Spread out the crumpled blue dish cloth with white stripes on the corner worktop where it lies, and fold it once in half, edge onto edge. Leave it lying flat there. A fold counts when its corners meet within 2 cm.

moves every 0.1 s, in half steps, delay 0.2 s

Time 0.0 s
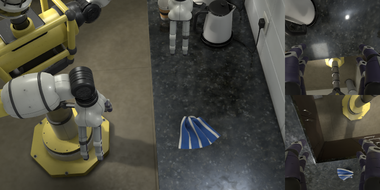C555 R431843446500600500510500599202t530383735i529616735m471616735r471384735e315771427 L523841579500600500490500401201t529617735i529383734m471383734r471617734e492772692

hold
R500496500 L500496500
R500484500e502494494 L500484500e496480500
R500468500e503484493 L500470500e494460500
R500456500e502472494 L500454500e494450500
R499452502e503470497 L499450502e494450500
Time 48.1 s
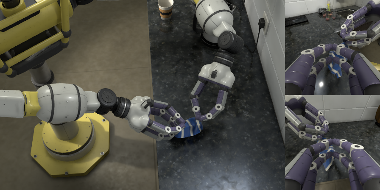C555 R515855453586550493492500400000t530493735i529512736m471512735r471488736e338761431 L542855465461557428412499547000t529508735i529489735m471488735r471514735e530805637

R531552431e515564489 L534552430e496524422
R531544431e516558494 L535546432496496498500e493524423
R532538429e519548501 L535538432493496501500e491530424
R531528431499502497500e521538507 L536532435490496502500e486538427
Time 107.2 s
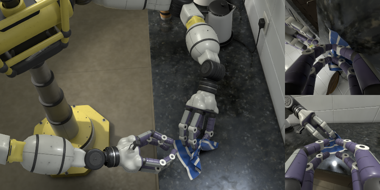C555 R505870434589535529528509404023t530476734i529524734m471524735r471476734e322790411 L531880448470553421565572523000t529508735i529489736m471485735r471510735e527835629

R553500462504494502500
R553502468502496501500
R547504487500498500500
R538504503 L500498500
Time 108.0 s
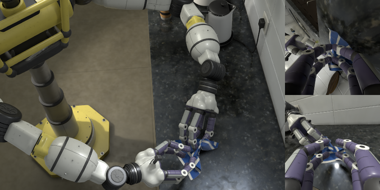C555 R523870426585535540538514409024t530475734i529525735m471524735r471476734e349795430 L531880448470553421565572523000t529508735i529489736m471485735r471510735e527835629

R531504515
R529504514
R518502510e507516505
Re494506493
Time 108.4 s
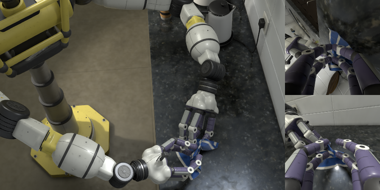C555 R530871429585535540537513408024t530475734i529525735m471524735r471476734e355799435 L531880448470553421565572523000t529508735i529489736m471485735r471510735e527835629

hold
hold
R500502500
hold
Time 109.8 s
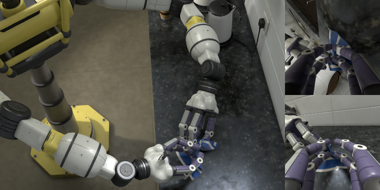C555 R531871430586534539537513408010t530482734i529517735m471517735r471483735e356801436 L531880448470553421565572523000t529508735i529489736m471485735r471510735e527835629

Rt500506500i500495500m500494500r500505500
Rt500506500i500495500m500494500r500506500
Rt500506500i500494500m500493499r500507499
Rt500503499i500497499m500495498r500505498
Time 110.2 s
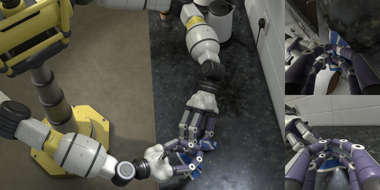C555 R531871430586534539537513408000t530488735i529512735m471512736r471487736e356801436 L531880448470553421565572523000t529508735i529489736m471485735r471510735e527835629

Rt500509496i500488495m500486494r500514494
Rt500516492i500477489m500475488r500525488
Rt500524489i500466483m500464482r500535482
Rt500525487i500465481m500462480r500538480
hold
R499498502t500524488
hold
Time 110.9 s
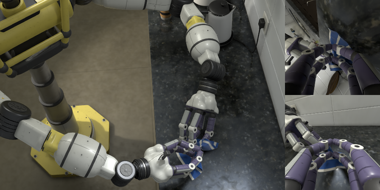C555 R531871430586534539537513408000t530492735i529510735m471511736r471488736e356801436 L531880448470553421565572523000t529508735i529489736m471485735r471510735e527835629

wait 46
Lt500481490i500530484m500528486r500473486
L501500503t500497496i500510493m500511494r500492494
Lt500512499i500492498m500495499r500510499
Lt500514500i500487499m500490500r500514500
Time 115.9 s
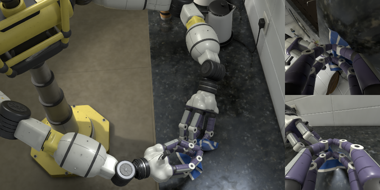C555 R531871430586534539537513408000t530492735i529510735m471511736r471488736e356801436 L531880448470553421565572523000t529508735i529489736m471485735r471510735e527835629

Lt500512501i500487501m500488501r500515501
Lm500493501r500508501
Lm500499500r500502500
Lm500501500r500499500
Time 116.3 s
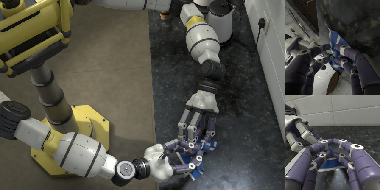C555 R531871430586534539537513408000t530492735i529510735m471511736r471488736e356801436 L531880448470553421565572523017t529522735i529479734m471477734r471522734e527835629

hold
L501500503
L499496508502496505500
L498494514503494508500
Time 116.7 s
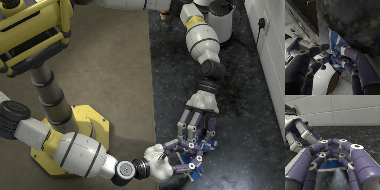C555 R531871430586534539537513408000t530492735i529510735m471511736r471488736e356801436 L531880448470553421565572523021t529524735i529476735m471476734r471524734e527835629

L497492516504494510500
L497490518503492512500
L497490518503492512500
L499490519505492513500
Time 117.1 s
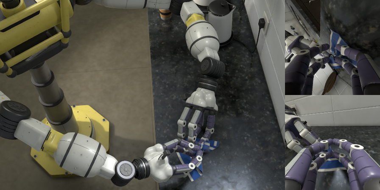C555 R531871430586534539537513408000t530492735i529510735m471511736r471488736e356801436 L531878451470553421559575528021t529524735i529476735m471476734r471524734e527834632

L500490515506492518500
L503490514506490522500
L505490513507490525500
L505488513509490525500
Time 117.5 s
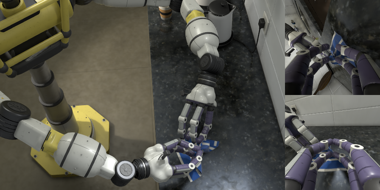C555 R531871430586534539537513408000t530492735i529510735m471511736r471488736e356801436 L530876455470553421548580535021t529524735i529476735m471476734r471524734e527832636

L506488511509490525500e502488501
L506488511509490525500e501488503
L506488511509488525500e501492503
L505492513511488526500e501490507
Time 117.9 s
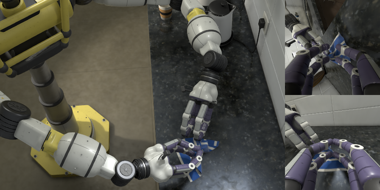C555 R531871430586534539537513408000t530492735i529510735m471511736r471488736e356801436 L532874457467552421528585544021t529524735i529476735m471476734r471524734e527831637

L508490512509488525500
L508490512510490524500
L509488510509490525500
L508488508511490526500
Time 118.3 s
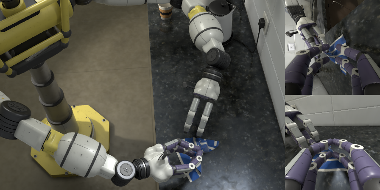C555 R531871430586534539537513408000t530492735i529510735m471511736r471488736e356801436 L533872460464551422506585552021t529524735i529476735m471476734r471524734e528829638

L507492503511488526500
L508494497511488526500
L509494495512486527500
L510494491512486527500
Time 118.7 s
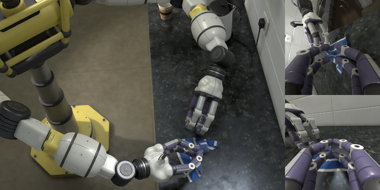C555 R531871430586534539537513408000t530492735i529510735m471511736r471488736e356801436 L535869462461550422485580559022t529524735i529476735m471476734r471524734e528828638

L512494492512486527500
L512496492512486527500e503490484
L512496492512486527500
L510496491513486525500
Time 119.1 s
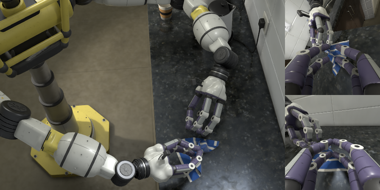C555 R531871430585534539537513408000t530492735i529510735m471511736r471488736e356801436 L537868460459549423462568563022t529524735i529476735m471476734r471524734e528827635

L512496492513486525500
L512496492512486527500
L514498493514486528500
L513498490514486528500
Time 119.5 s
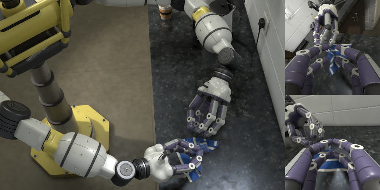C555 R531871430586534539537513408000t530492735i529510735m471511736r471488736e356801436 L539867458457548424443551564022t529524735i529476735m471476734r471524734e528826631

L513498490513486525500e502490479
L515498491513486525500e501490481
L517498492515486526500e501494477
L514502493514486528500e502492479
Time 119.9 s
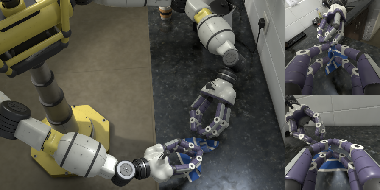C555 R531871430585534539537513408000t530492735i529510735m471511736r471488736e356801436 L542866456454547424427530562022t529524735i529476735m471476734r471524734e529825627

L515500491514486528500e500494478
L514500493515488526500e499496478
L511498494510492517500
hold
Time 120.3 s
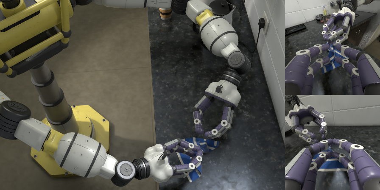C555 R531871430586534539537513408000t530492735i529510735m471511736r471488736e356801436 L545866455452545425417506556022t529524735i529476735m471476734r471524734e529823622

hold
L499500502501498498500
hold
hold
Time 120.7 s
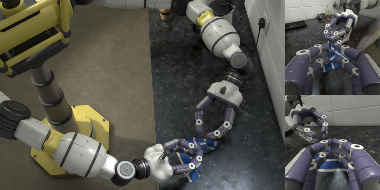C555 R531871430586534539537513408000t530492735i529510735m471511736r471488736e356801436 L546866454451545425416500554022t529524735i529476735m471476734r471524734e528823619

hold
hold
hold
hold
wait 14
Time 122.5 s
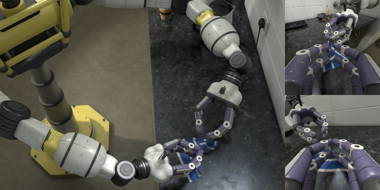C555 R531871430586534539537513408000t530492735i529510735m471511736r471488736e356801436 L546866454452546425416500554022t529524735i529476735m471476734r471524734e528823620

hold
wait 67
R502500496513506505500 L495498496497496503500t500501500i500499500m500499500r500501500
R501502492527510509500 L492496494492492503500
R501502492530512511500 L489496495491490505500
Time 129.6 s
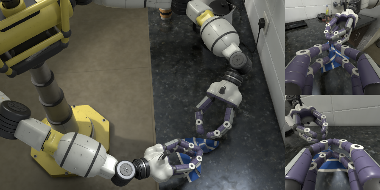C555 R531871430586534539537513408000t530492735i529510735m471511736r471488736e356801436 L546866454452546425416500554022t529524735i529476735m471476734r471524734e528823620

R503504493530512511500e497516497 L489494495491490505500e498522530
R504502491530514511500e497516497 L489492495490492504500e495530526
R502504490530512511500e498512499 L489494495490492504500e495530526
R503504493528512510500e502508501 L489494495491490505500e496524524
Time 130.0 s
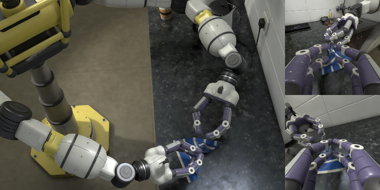C555 R532871428586533539527535410000t530492735i529510735m471511736r471488736e356803436 L544865453456540420412500548023t529525735i529475735m471475734r471525734e528826625

R502506494527512509500e502508501 L488496497491492505500e495518526
R502502494517508507500 L494494498492494503500
R499502497 L498502499497498501500
R500500500500500500500
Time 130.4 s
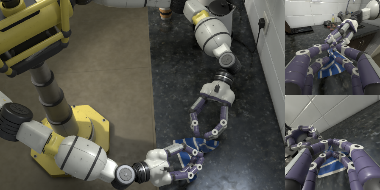C555 R532872427587531538515556419000t530492735i529510735m471511736r471488736e356805436 L542863451460534415409500542023t529525735i529475735m471475734r471525734e528830631

R500500500
hold
hold
hold
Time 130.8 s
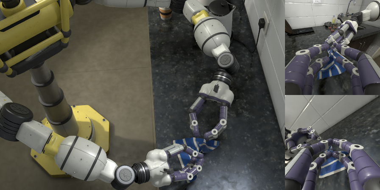C555 R532872426587531538514559420000t530492735i529510735m471511736r471488736e356805436 L541863451461533414409500541023t529525735i529475735m471475734r471525734e527831632

hold
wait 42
L492502494494504489500
L483504489490508476500
L478506484490508472500
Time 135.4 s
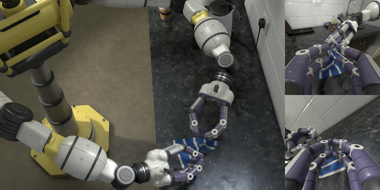C555 R532872426587531538514559420000t530492735i529510735m471511736r471488736e356805437 L541863451461533414409500542023t529525735i529475735m471475734r471525734e527831632

L478506484488508471500
L479508487488508471500
L481508488490508472500
L482506486489506474500
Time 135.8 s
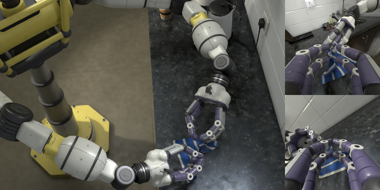C555 R532872426587531538514559420000t530492735i529510735m471511736r471488736e356805437 L537864448462533414414521546023t529525735i529475735m471475734r471525734e527833631

L481508488491508475500e499504497
L487514490492506477500e500504494
L493512491493506480500e499502497
L492516492495504481500
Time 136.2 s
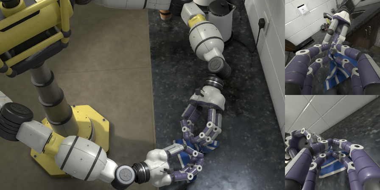C555 R532872426587531538514559420000t530492735i529510735m471511736r471488736e356805437 L533866445464534413424542549023t529525735i529475735m471475734r471525734e527835630

L493514491497504481500
L492514492496504483500
L497514492496504483500
L500510494498502488500
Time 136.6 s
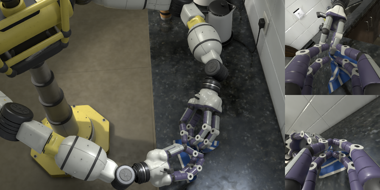C555 R532872426587531538514559420000t530492735i529510735m471511736r471488736e356805437 L532869443466536413433556549023t529525735i529475735m471475734r471525734e526835629

L503504493
L505504493
L504504495500500500500
hold
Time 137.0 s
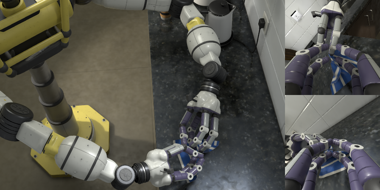C555 R532872426587531538514559420000t530492735i529510735m471511736r471488736e356805437 L531872442467537413439562550023t529525735i529475735m471475734r471525734e526836628

hold
hold
hold
hold
hold
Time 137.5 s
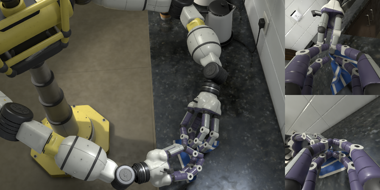C555 R532872426587531538514559420000t530492735i529510735m471511736r471488736e356805437 L532872441467537413439562550023t529525735i529475735m471475734r471525734e526837627

Li500505500m500505500r500496500
hold
Li500505500m500505500r500496500
Li500505500m500505500r500495500
Li500505500m500505500
Li500505500m500505500r500495500
